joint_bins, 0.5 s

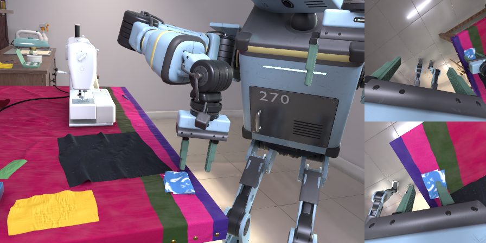R joints 136 31 -108 104 94 -79 39, 509 -141 67, 3 -7 -100, 53 -85 7, 49. L joints 146 28 -84 91 111 -106 67, 506 127 296, 0 0 -100, 0 -100 0, 110. Torso joints 297. Camera 1134 108 375, -87 -40 -29, -44 89 7

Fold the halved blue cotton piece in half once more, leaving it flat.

99 156 151 102 172 144 61 36 128 128 128 128 128 128 128 255 128
